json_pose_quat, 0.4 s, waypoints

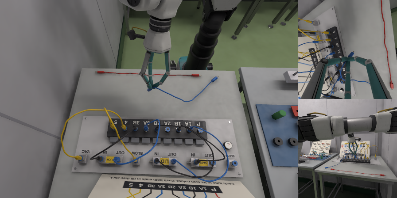R 464 -368 146, 36 -12 -92, -60 73 -33, 0, tips 0 -5 200, 2 3 200, -5 5 201. Base. Camera 762 -381 654, -43 0 -90, 3 100 -1
{"arm": {"position": [0.464, -0.368, 0.146], "rotation": [0.151, -0.349, 0.916, -0.125], "gripper": 0.000, "thumb": [0.000, -0.005, 0.200], "index": [0.002, 0.003, 0.200], "middle": [-0.005, 0.005, 0.201]}, "base": [0.000, 0.000, 0.000]}

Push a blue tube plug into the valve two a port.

{"arm": {"position": [0.530, -0.315, 0.144], "rotation": [0.246, -0.229, 0.936, -0.104], "gripper": 0.008, "thumb": [0.000, 0.008, 0.196], "index": [-0.010, -0.006, 0.194], "middle": [0.010, -0.006, 0.194]}}
